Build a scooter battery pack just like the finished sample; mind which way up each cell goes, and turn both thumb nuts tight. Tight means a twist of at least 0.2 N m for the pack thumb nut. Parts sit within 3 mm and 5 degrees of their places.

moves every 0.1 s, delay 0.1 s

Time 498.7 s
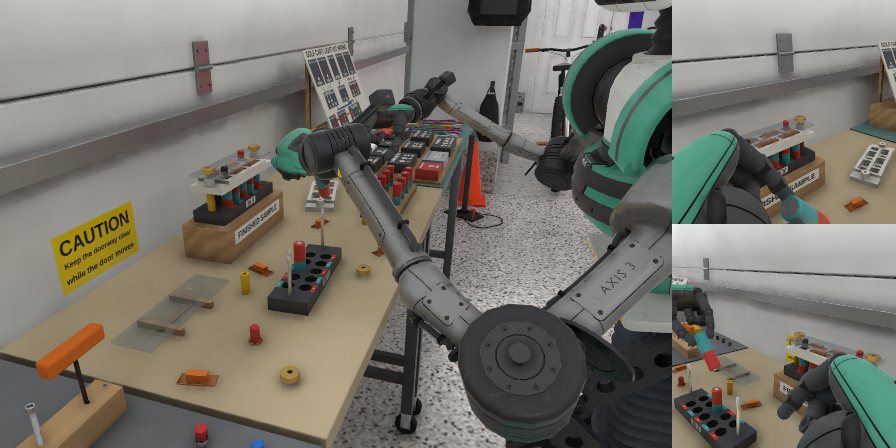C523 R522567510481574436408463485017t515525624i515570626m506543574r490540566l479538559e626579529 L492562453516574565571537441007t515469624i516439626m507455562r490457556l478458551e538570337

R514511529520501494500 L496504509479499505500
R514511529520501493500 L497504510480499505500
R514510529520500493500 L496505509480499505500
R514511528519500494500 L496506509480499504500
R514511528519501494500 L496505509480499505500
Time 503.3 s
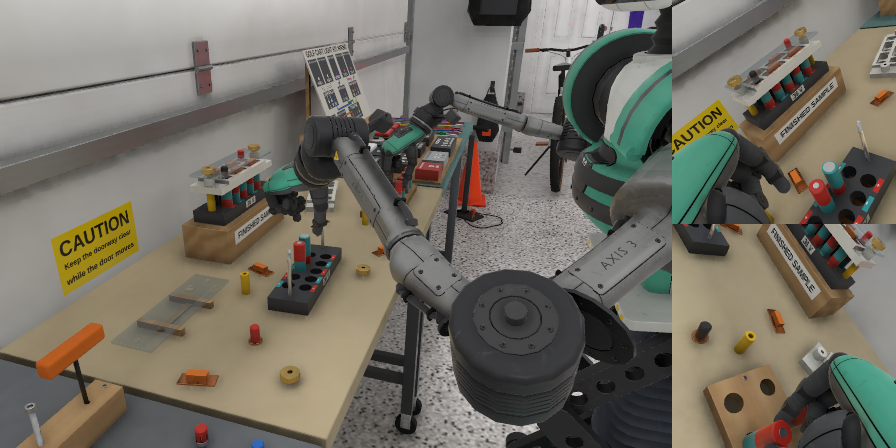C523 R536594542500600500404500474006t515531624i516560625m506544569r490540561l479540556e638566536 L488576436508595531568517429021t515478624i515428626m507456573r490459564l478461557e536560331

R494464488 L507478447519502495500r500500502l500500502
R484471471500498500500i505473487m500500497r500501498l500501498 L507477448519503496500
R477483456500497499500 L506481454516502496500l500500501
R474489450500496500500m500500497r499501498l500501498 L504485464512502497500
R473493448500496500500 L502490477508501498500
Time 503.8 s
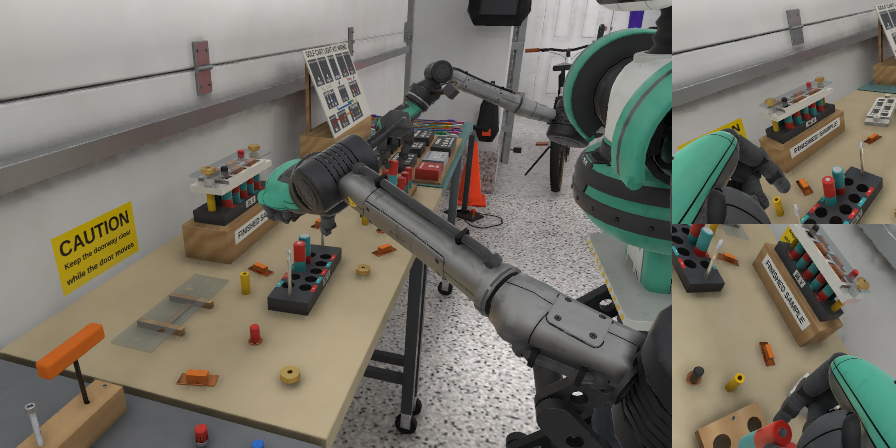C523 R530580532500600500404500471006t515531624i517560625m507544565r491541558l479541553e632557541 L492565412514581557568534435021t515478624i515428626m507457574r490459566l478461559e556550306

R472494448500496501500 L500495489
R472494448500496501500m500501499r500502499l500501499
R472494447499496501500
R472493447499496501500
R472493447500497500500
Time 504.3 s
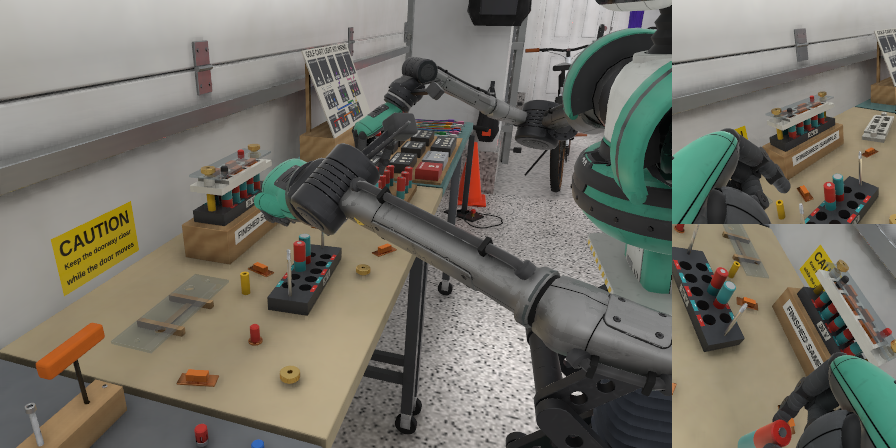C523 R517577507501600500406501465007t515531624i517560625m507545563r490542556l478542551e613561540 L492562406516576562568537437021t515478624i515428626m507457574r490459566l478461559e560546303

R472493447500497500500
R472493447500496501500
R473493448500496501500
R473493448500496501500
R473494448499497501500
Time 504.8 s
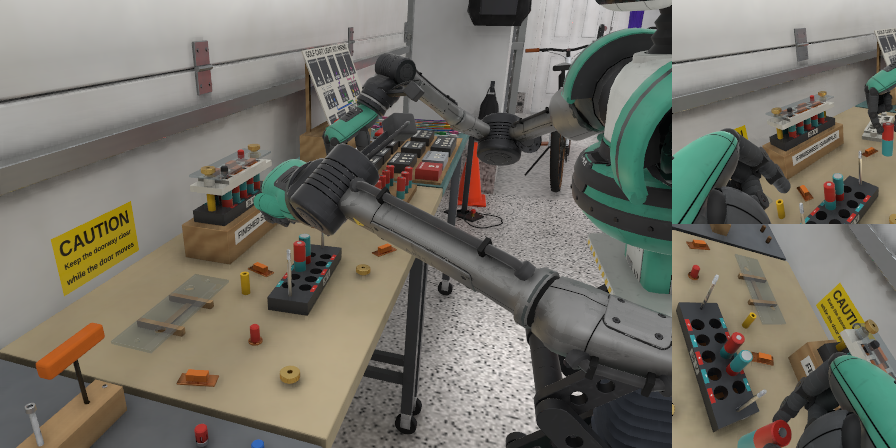C523 R503574480501600501409501459007t515531624i517560625m507545563r490543556l478542551e588566528 L492562406516576562568537437021t515478624i515428626m507457574r490459566l478461559e560546303

R472494449499496501500
R472494450500496501500
R472493450500496501500
R473496449500497501500t505528488
R473499449499497500500
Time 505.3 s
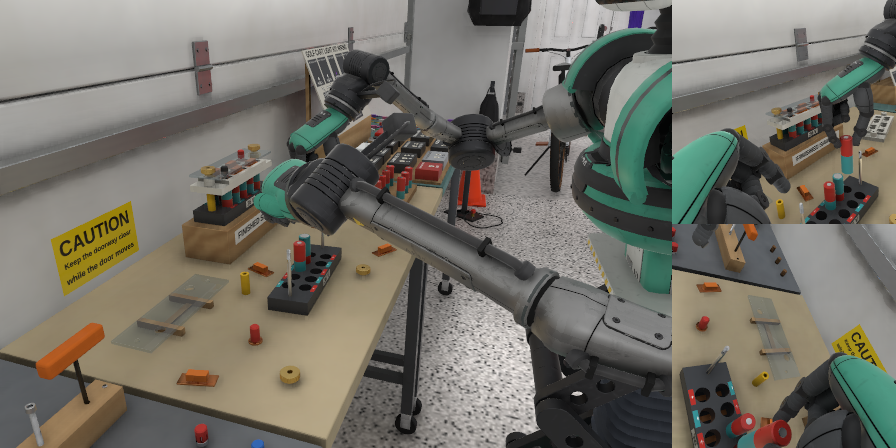C523 R489571455501600500412501453007t515531624i517560625m507545563r490543556l478542551e568563512 L492562406516576562568537437021t515478624i515428626m507457574r490459566l478461559e560546303

R479513459499497500500
R488534477
R496546493
R500542500
R500527502
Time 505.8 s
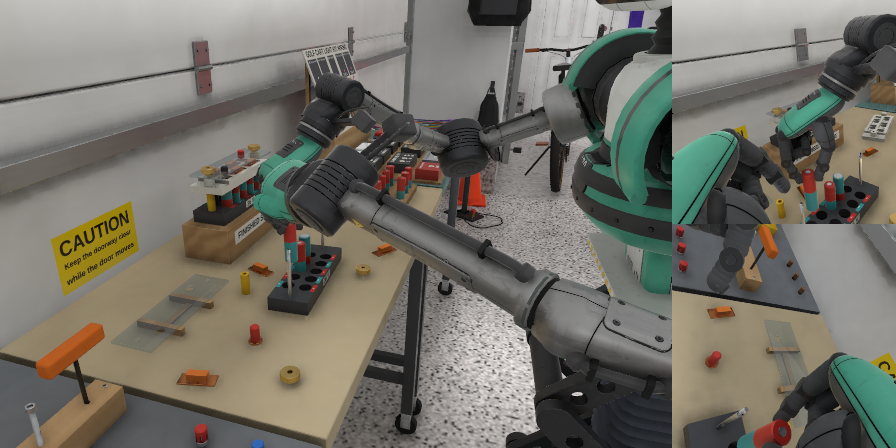C523 R480581438501600500413501450006t516531624i517560625m507545563r490543556l478542551e562564499 L492562406516576562568537437021t515478624i515428626m507457574r490459566l478461559e560546303

R501513500500500501500
R500503500
hold
hold
R500500501501500502500
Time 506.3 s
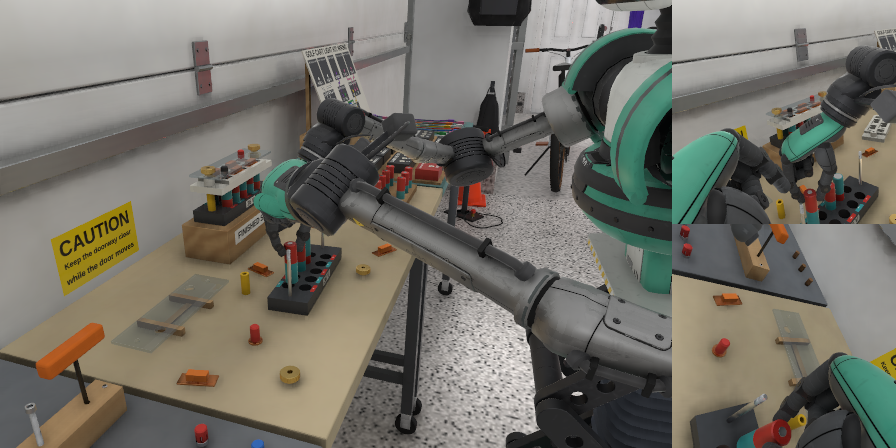C523 R480588438500600500413500450006t516531624i517560625m507545563r490543556l478542551e564568500 L492562406516576562568537437021t515478624i515428626m507457574r490459566l478461559e560546303

R499501501
R498503501501500502500
R497504501
R497505501
R498505501
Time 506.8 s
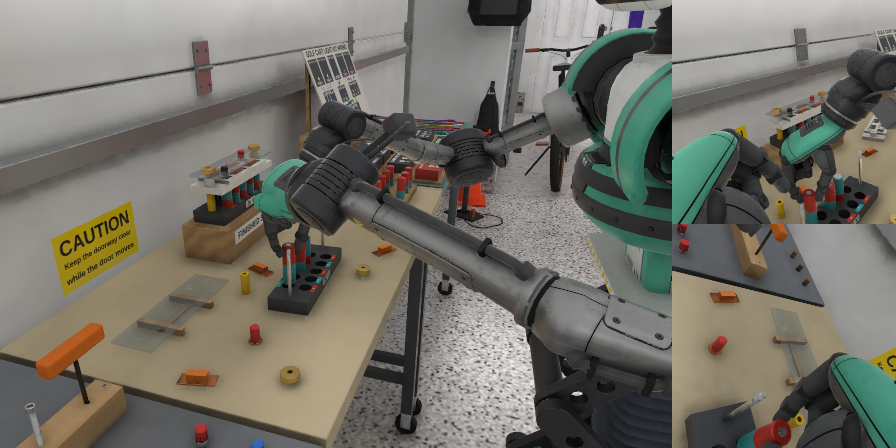C523 R480589439498600501413499450006t516531624i517560625m507545563r490543556l478542551e564568500 L492562406516576562568537437021t515478624i515428626m507457574r490459566l478461559e560546303

R500507501
R501508500
R501509500
R501508500
R501506500
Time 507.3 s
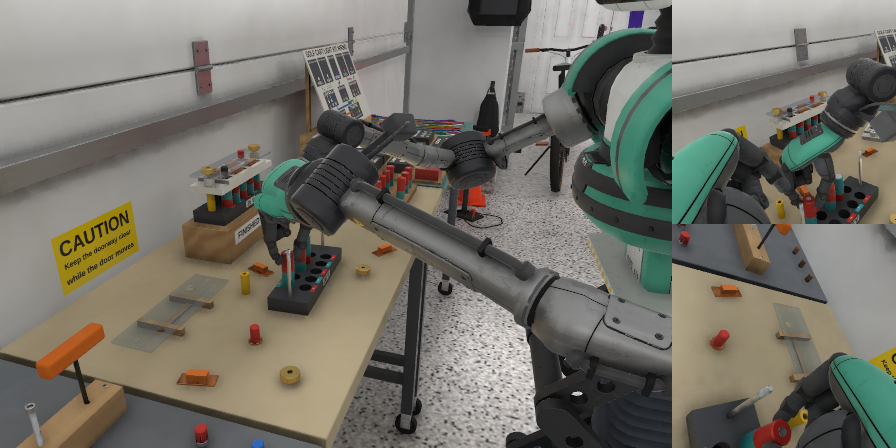C523 R479593439498600501413499450006t516531624i517560625m507545563r490543556l478542551e565570500 L492562406516576562568537437021t515478624i515428626m507457574r490459566l478461559e560546303

hold
hold
hold
R500499500t502515496i501486495
R500498500t500499500i500499500
R500497500i500501500
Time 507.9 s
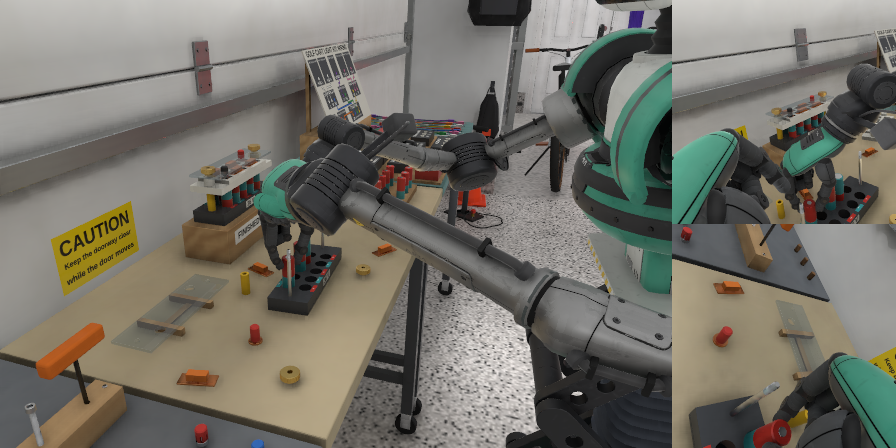C523 R479595439498600501413499450007t517531624i517560625m507545563r490543556l478542551e566570500 L492562406516576562568537437021t515478624i515428626m507457574r490459566l478461559e560546303

R500495500t500499500i501502500
R500486500t500499500i500502500
R501474501t500498500i500502500
R503460506t499495500i499506500m500499504r500500503l501498502
R506455514t499496500m500498507r500499504l500499503
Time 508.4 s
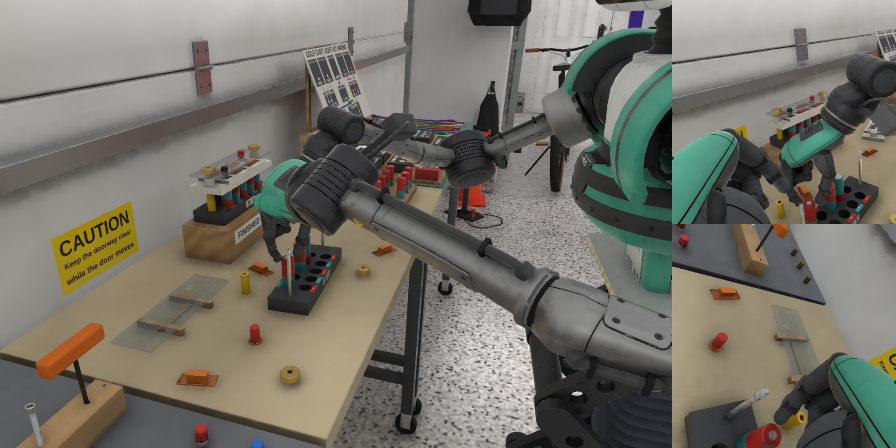C523 R479589439498600501413498450011t516528624i517564626m507545563r490543556l478542551e564568500 L492562406516576562568537437021t515478624i515428626m507457574r490459566l478461559e560546303

R513468531m500498508r500498507l501498506
R519488547m500500506l500499504
R523501556500500499500i499500500m500501504r500500504
R524504556m500500502r500500502l500500502
R524505556m500500502r500500502e534502537
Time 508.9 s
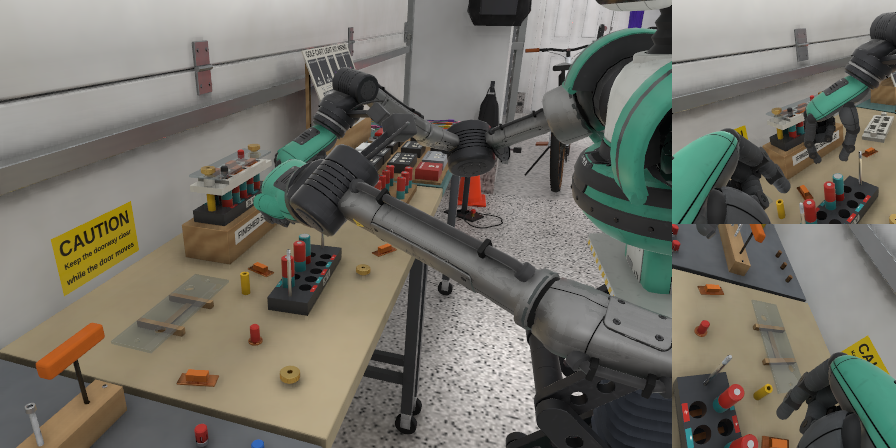C523 R486577456497600501413498450017t516524624i516569626m507543572r490541563l478540557e570566511 L492562406516576563568537437021t515478624i515428626m507457574r490459566l478461559e560546303

R524506555
R524506556500500498500r500500502l500500501
R524506555
R523506555
R523505555l501500501
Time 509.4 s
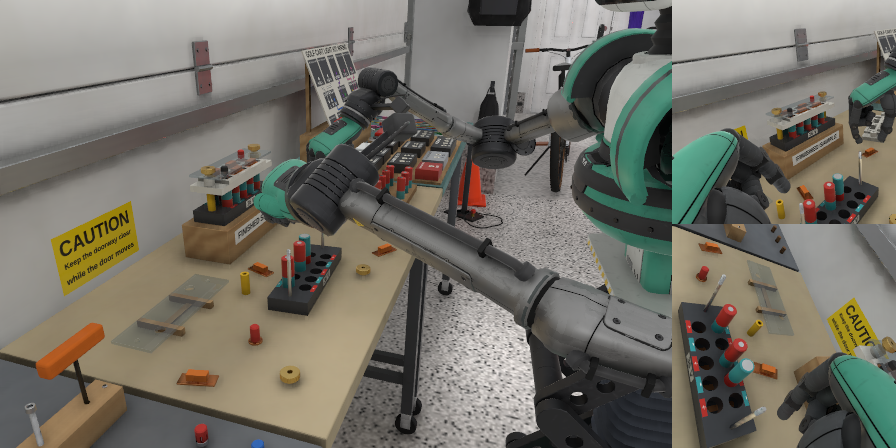C523 R498580483498600501413499450017t515524624i515569626m507543574r490541566l478540559e588567528 L492562406516576563568537437021t515478624i515428626m507457574r490459566l478461559e560546303

R523504556r500499500
R523504556l501499501
R524505556499500499500
R524505556
R524504556
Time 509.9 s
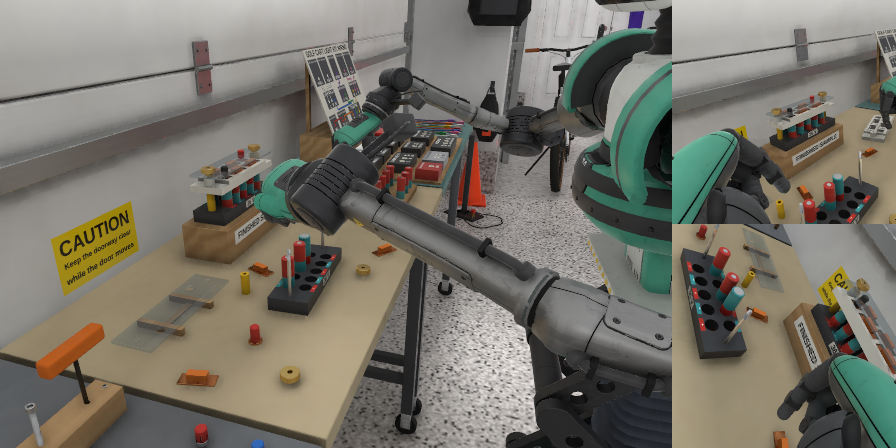C523 R509582511499600501413499450017t515524624i515569626m507543574r490540566l479539560e607562538 L492562406516576563568537437021t515478624i515428626m507457574r490459566l478461559e560546303

R523504555500500499500
R523505555
R523505553
R519504544
R514503532
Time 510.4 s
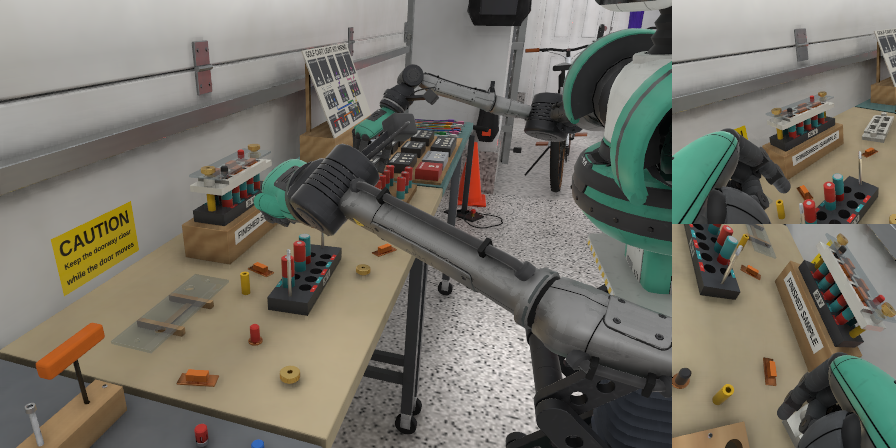C523 R521584538499600500413499450017t515524624i515569626m507543574r490540566l479539560e622555543 L492562406516576563568537437021t515478624i515428626m507457574r490459566l478461559e560546303

R507502517
hold
hold
hold
R499506499500500499500
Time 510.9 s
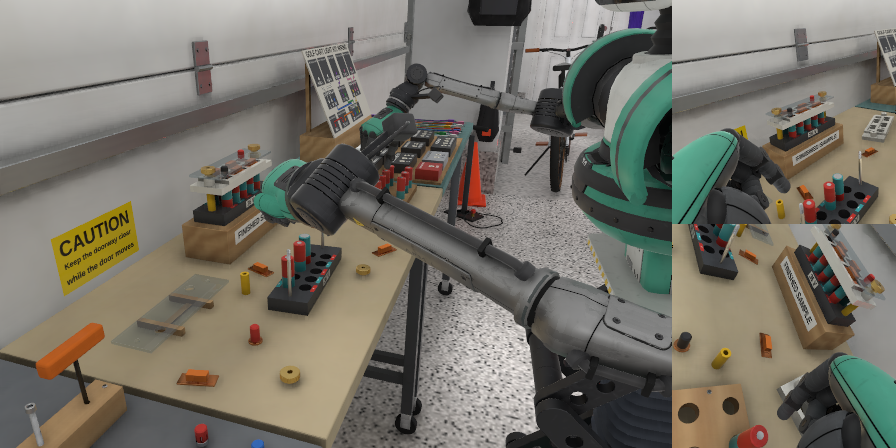C523 R525585547500600500413500450017t515524624i515569626m507543574r490540566l479539560e624553543 L492562406516576562568537437021t515478624i515428626m507457574r490459566l478461559e560546303

R498512498
R497519498
R497520498 L500500500
R499519499
R500515500
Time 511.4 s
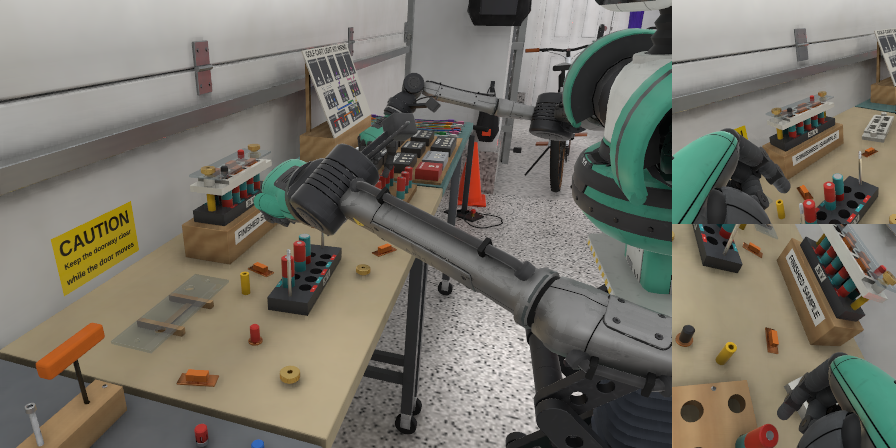C523 R524592546500600500413500450017t515524624i515569626m507543574r490540566l479539560e623556542 L492562406516576562568537437021t515478624i515428626m507457574r490459566l478461559e560546303

R500508500
hold
hold
R501501499t499502500i500496499 L501499505504500499500
Rt499504500i500494500 L501497511509500497500
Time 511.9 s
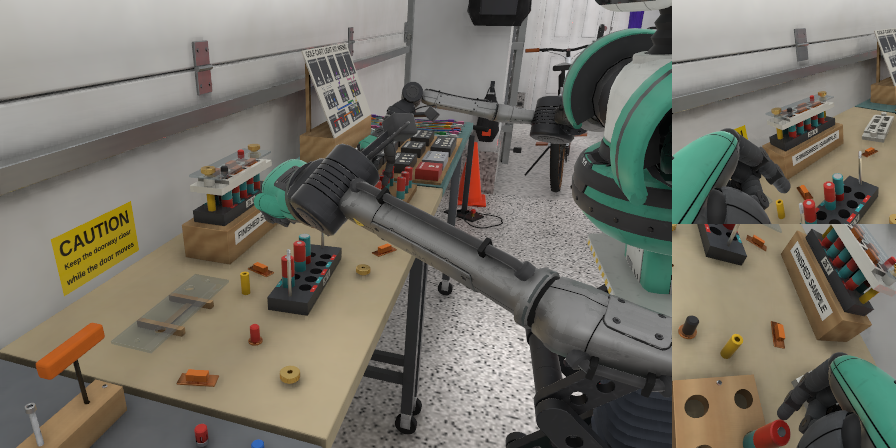C523 R524596546500600500413500450017t515524624i515569626m507543574r490540566l479539560e623557542 L492562406516576563568537437021t515478624i515428626m507457574r490459566l478461559e560546303

R501501500t500504500 L502496518515500496500
Rt500504500i500496500 L502495522518500495500
Rt500504500i501494500 L502495525520500495500
Ri501494500 L502494526520500495500
Rt501500500i500498499 L503494527520500495500e498536521
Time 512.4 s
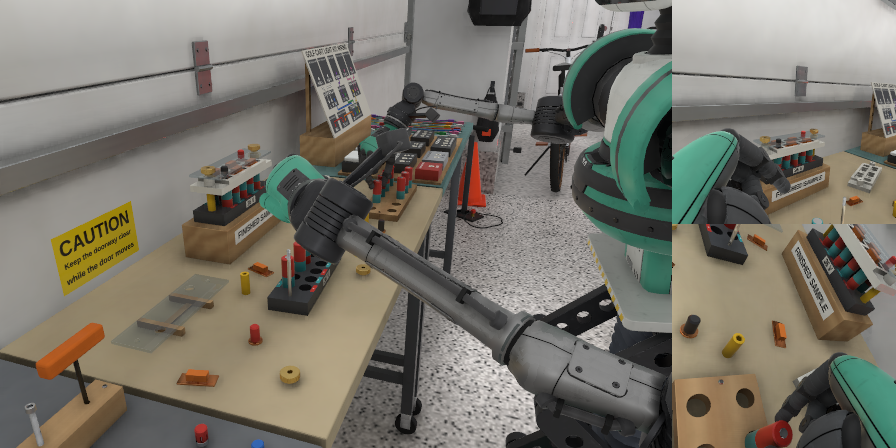C523 R524596546500600500413500450009t515529624i515562626m507543574r490540566l479539560e624557542 L493559417522555581571548449021t515478624i515428626m507457574r490459566l478461559e559557307

Rt501511497i502489496m500500499r500501498l500501499 L504494527520500494500
Rt502523492i503479491m500500497r500500497l500500497 L504495527520500494500
R500498500t503530488i505473488 L503495527520500494500
R500490500t503528489m500500497r500500497l501500497 L503494527520500495500
R500481500t503528489i506472487m500500497r500500497l501501497 L503495526520499495500
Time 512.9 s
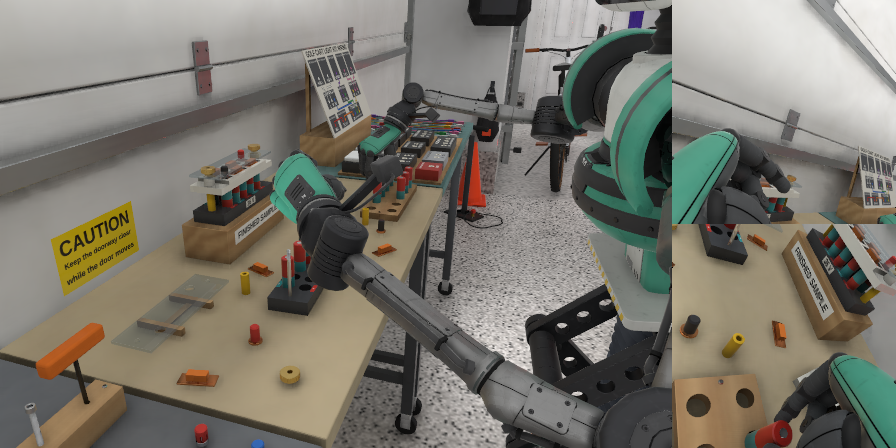C523 R524596546500600500413500450006t515531624i516561625m507543571r490540563l479539557e624557542 L495555431526522594576556466021t515478624i515428626m507457574r490459566l478461559e560576320

R501470499m500500497r500500497 L503496522517499496500
R500464497499500500500m500500497r500500497l500500498 L503497516512500497500
R497465488493501501500m500500497r500500497l500500498 L502497508506500498500
R494472477486501502500
R492480469482501503500m500500497r500501498l500501498e496506498
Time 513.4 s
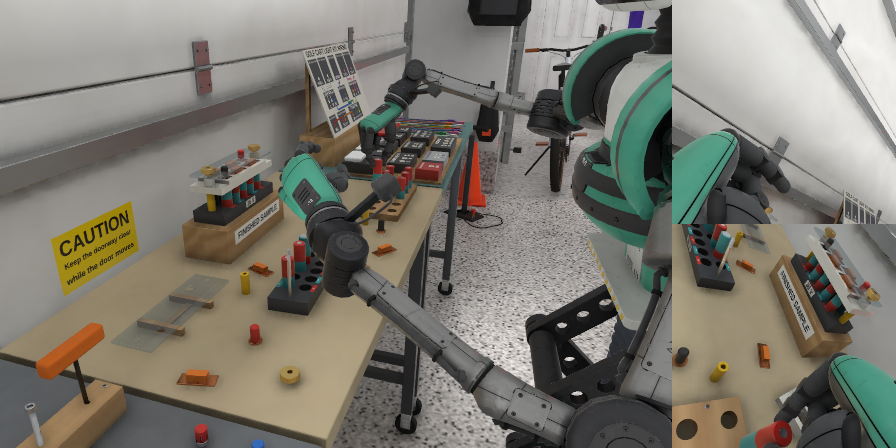C523 R523581543499600494413496451006t515531624i516560625m507544567r491540559l479540553e622554543 L496552439526500597579557479021t515478624i515428626m507457574r490459566l478461559e563590336

R492485467481502503500 L500500500
R492488467480502503500
R491488467480502504500m500501498r499501499l500501499
R491488467480502504500
R491488466480502504500
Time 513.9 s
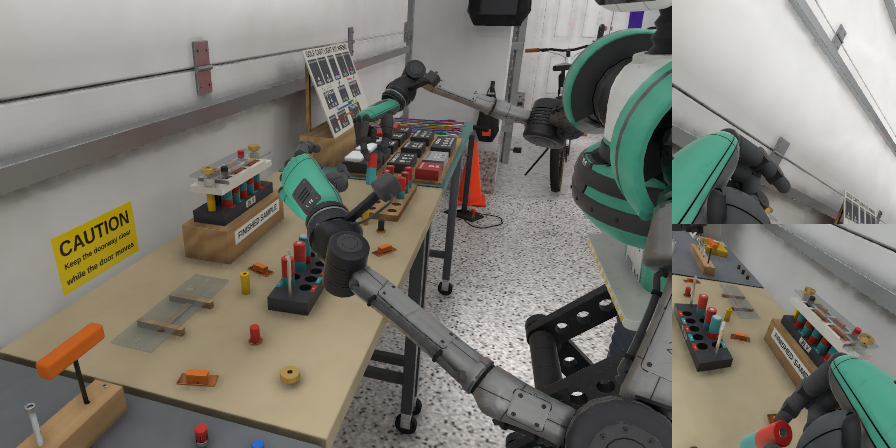C523 R519574525493592462412476458006t515531624i516560625m507544564r490541557l479541552e620559541 L496552440526500597579557479021t515478624i515428626m507457574r490459566l478461559e563591336

R492489466480502503500r500501499
R492488466480502504500
R492488466480502504500
R492489467480501504500
R492489467480501504500
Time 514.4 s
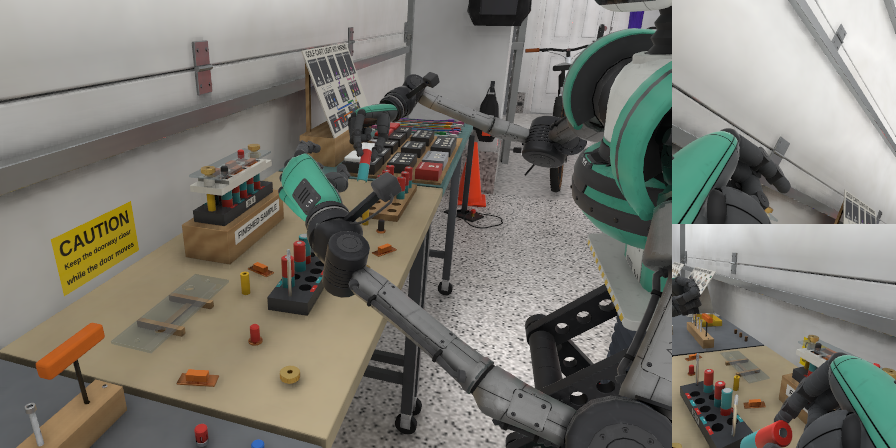C523 R514567506486571431414457473007t515531624i516560625m507545563r490542556l478541551e619571535 L496552439526500597579557479021t515478624i515428626m507457574r490459566l478461559e563591336

R491490466480502503500
R491490465480502503500e498521483
R491490465480502504500
R491490465480502504500
R492491464480502504500
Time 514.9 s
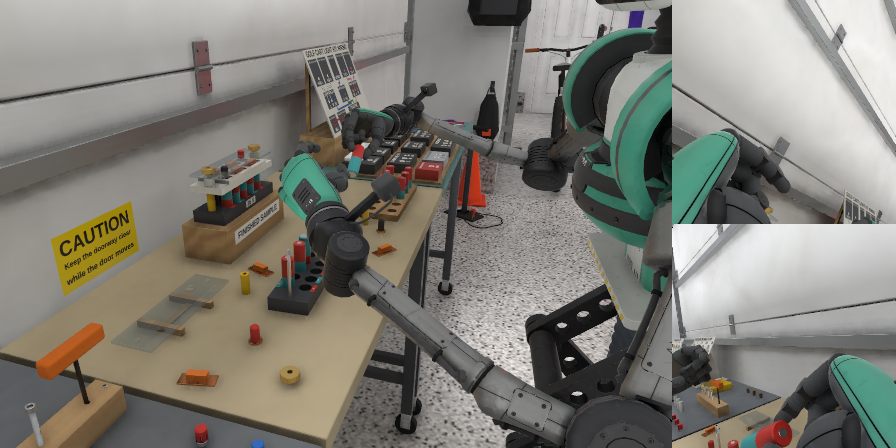C523 R509561489480546414416447491007t515531624i516560625m507545563r490542556l478541551e617579528 L496552439526500597579557479021t515478624i515428626m507457574r490459566l478461559e563590336

R491491464480502503500
R491490465481502503500
R491490465481502504500
R492491465481502504500
R493492471484502503500
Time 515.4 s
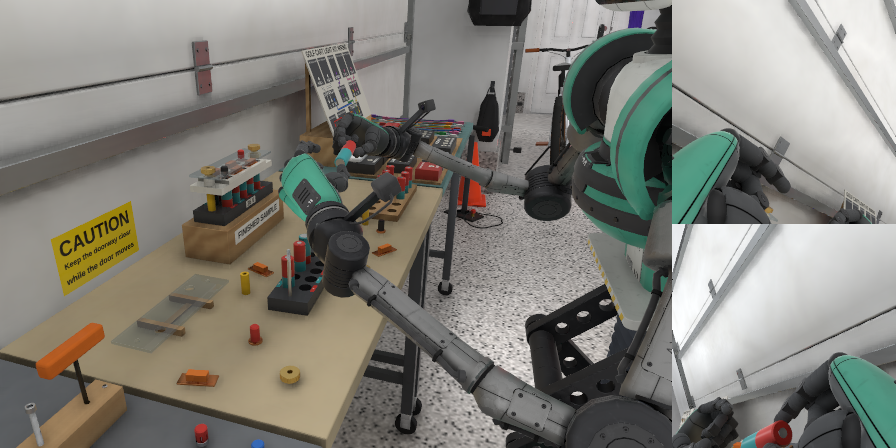C523 R505555471476514404419442512007t515531624i516560625m507545563r490542556l478541551e614591514 L496552439526500597579557479021t515478624i515428626m507457574r490459566l478461559e563590336

R495493479489501502500e496511480
R498496489494501501500e498505491
hold
hold
hold
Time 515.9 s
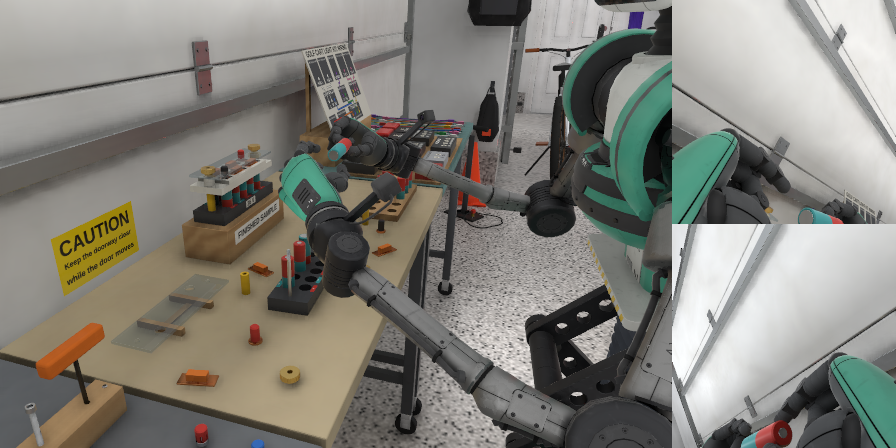C523 R503552464474500403421443521007t515531624i516560625m507545563r490542556l478541551e612597505 L496552439526500597579557479021t515478624i515428626m507457574r490459566l478461559e563591336

hold
L501501505501501500500
L502502512503502500500
L503503518503503499500
L503502519502503499500e496504515
L504501517e495501510
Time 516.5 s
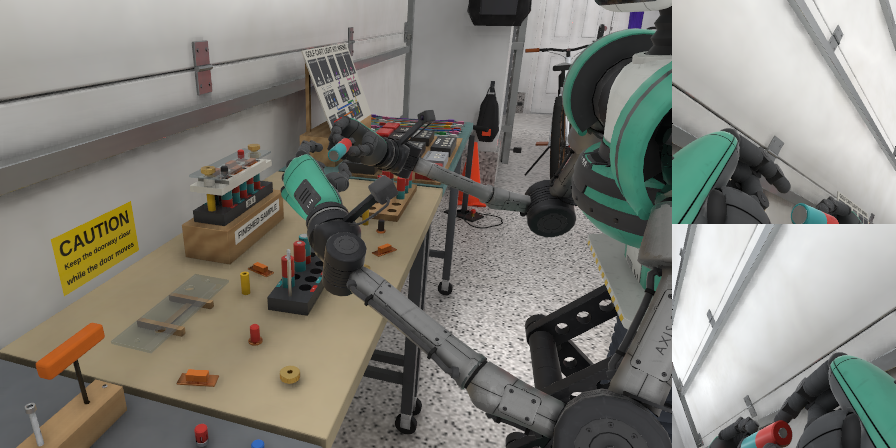C523 R503553464474500403421443521007t515531624i516560625m507545563r490542556l478541551e612597505 L497553444529497596579557478021t515478624i515428626m507457574r490459566l478461559e563593340

L504500513501500500500e497501507
L503500507
hold
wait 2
L501500501t500495500i499507500
hold
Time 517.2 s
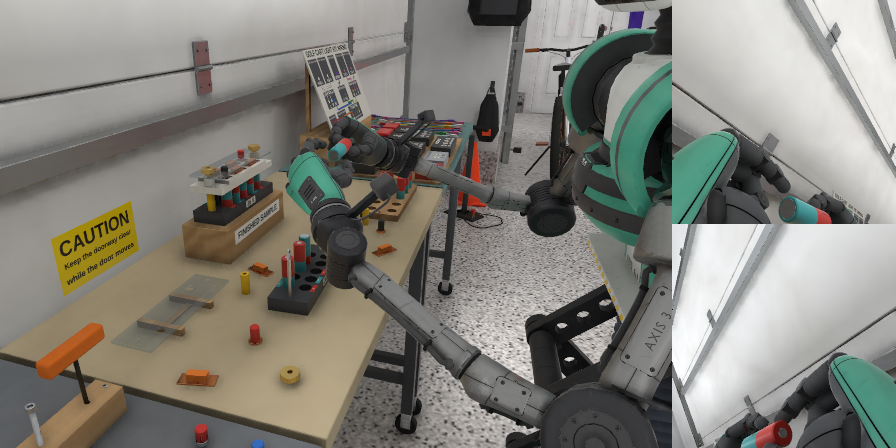C523 R503553464474500403421443521007t515531624i516560625m507545563r490542556l478541551e612597505 L498553449529496596579557478021t515478624i515428626m507457574r490459566l478461559e562593343

Lt500495500i500507499
Lt500495500i501508499
Lt500496500i501507500
Lt500496500
Lt501496499i501505499
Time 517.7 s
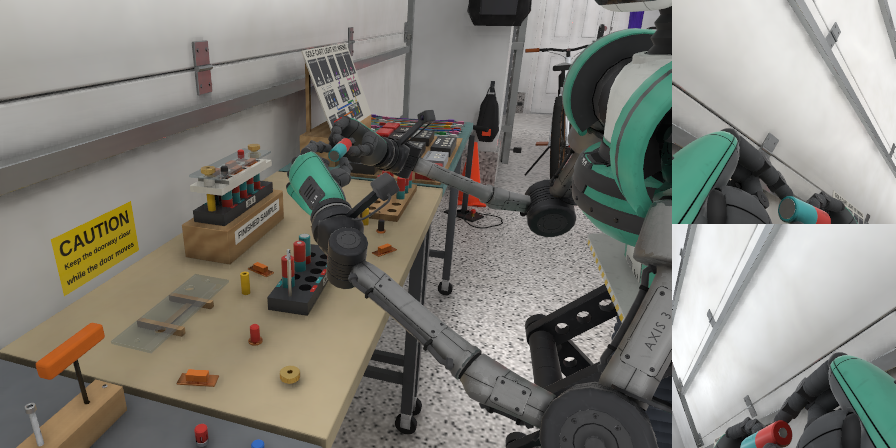C523 R503553464474500403421443521007t515531624i516560625m507545563r490542556l478541551e612597505 L499553449529496596579557478009t515471625i515438626m507457574r490459566l478461559e562593343

Lt502484495i503515494m500500498r500500498l501500498
Lt503474490i505525488m500500497r500500497
Lt503471488i505528486m500500497l501500497
Lt503471488i506529487m500500497r500500497
Rt501515495i502486495 Lm500500497r500500497l501500497
R500500501t501500500i500499500 Lm500500497
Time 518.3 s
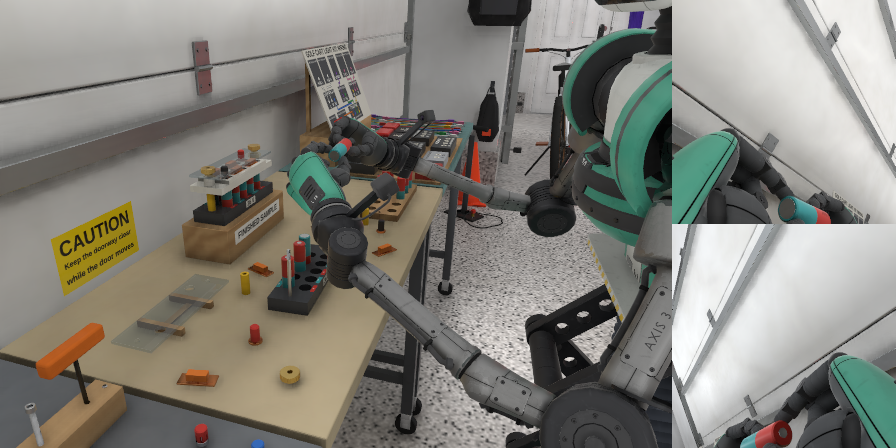C523 R503553464474500403421443521007t515531624i516560625m507545563r490542556l478541551e612597505 L499553449529496596579557478006t515469624i516439625m507456571r490459563l479461556e562593344

R501500502t500499500i500501500 L500499499m500500497r500500497l500500498
R501500503t500499500i500501500 L500499498m500500497l500500498
R503499509t500499500i500502500 L498500495499500501500
R505499518t500498500i500502500 L496501490497500501500m500500497r500499497l500499498
R510501529504500498500t500495500i500506500m500500502r500499504l500500502 L494501490492500502500
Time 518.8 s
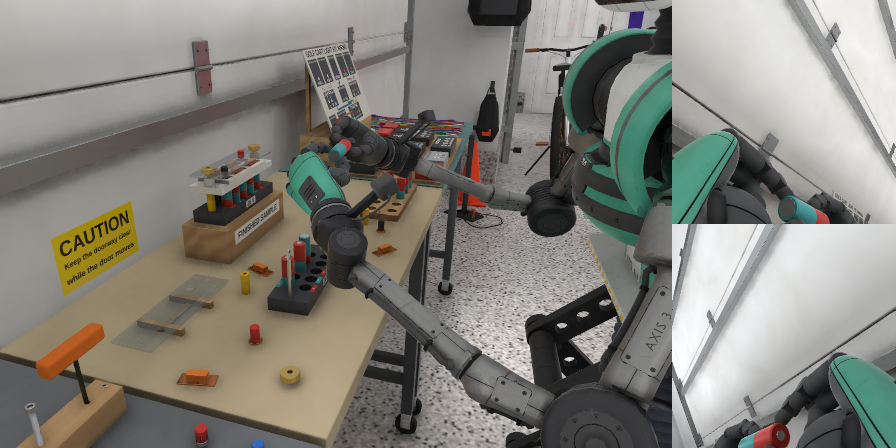C523 R503553465474500403421443521011t515528624i515562625m507545563r490542556l478541551e613597505 L498553448529496596579557478006t515468624i515439625m507456566r490460559l479461553e562593343

R514504536510502496500t500496500m499499507l500499503 L494502494486500503500
R517507539515503493500m499500506r500497504l501498506 L494503499482499505500i506529486m500499498r499499498l500499499
R517509538518503492500i500502500m499500506r500499505 L494503500480499505500
R517509537519503491500m500501503l500500503e524470538 L494503500480499505500
R516510536519503491500m500500502r500501503l500500502e523469534 L494503500480498505500
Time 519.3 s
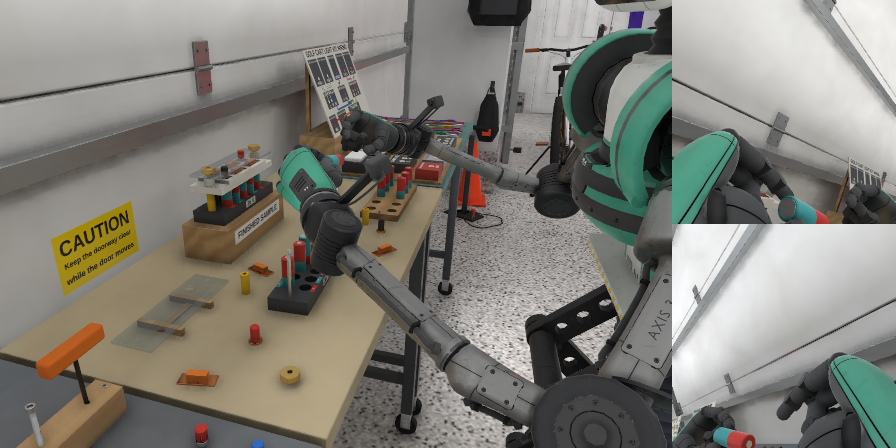C523 R510556483471519406417446514018t515524624i515569626m506544569r490539561l479540556e622590518 L495556446528520594576555465006t515468624i515439625m507455563r490458556l478459551e553581331

R516510536518503491500m500500502r500500502l500500502e522469529 L494503500480498505500
R516510535518503492500m500500502r500500502e520470524 L494503500480498505500
R517509535519503492500m500500502e520470521 L494504500480499505500
R516510534519503491500m500500502 L494504501480499505500
R515510535519504491500 L493503501479499505500
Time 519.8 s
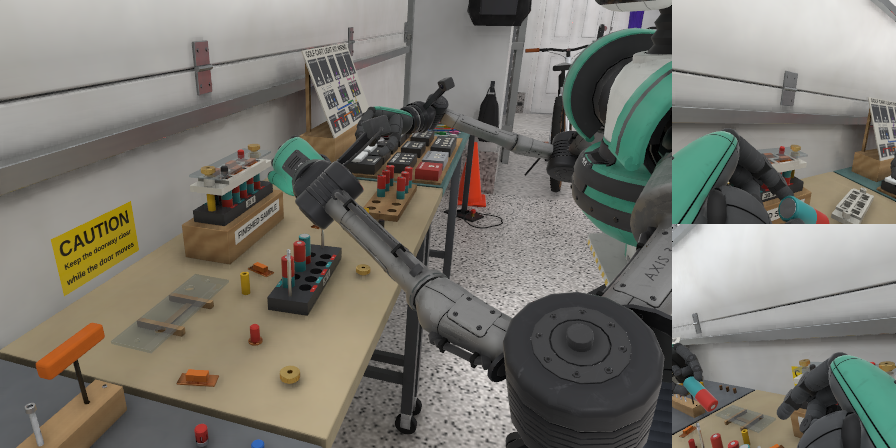C523 R518562501472552419410456504018t515524624i515569626m506544573r490540566l479540559e633574531 L492559446523553582573547450006t515468624i515439625m507455563r490458556l478459551e541558322

R515510535519504491500 L493503501479498505500e485474506
R515510535519503491500 L494504502480498505500
R516510534519503491500 L494504502480498505500
R515510535519503491500 L494504502480499505500
R515511535519503491500 L495504502480499505500
